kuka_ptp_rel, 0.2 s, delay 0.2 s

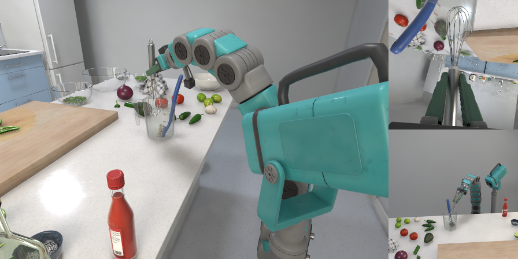R joints -33 1 1 9 -23 26 4, 539 159 1164, 90 14 -42, -22 96 -15, 19. Torso joints 205. Camera -230 435 1332, 79 -44 -42, -48 -88 2

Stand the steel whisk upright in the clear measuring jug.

PTP_REL {A1 0.30, A2 -0.79, A3 -0.15, A4 1.94, A5 -0.70, A6 -1.54, A7 2.14}
GRIP(0.2)
